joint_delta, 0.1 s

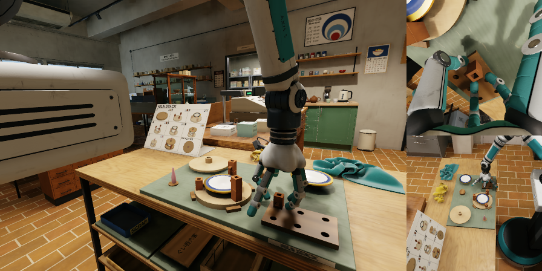R joints 24 48 108 0 23 66, 506 -195 54, 0 0 -100, 0 -100 0, 45, tips 0 -30 146, 112 -36 129, 18 24 146, -18 25 146, -111 -36 131. Torso joints 849. Base. Camera 40 -279 325, 81 54 -22, 55 -84 -4

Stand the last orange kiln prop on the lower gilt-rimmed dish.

R500503496499502505492t500503500i500500501m497496500r501498500l498499498 B500500500
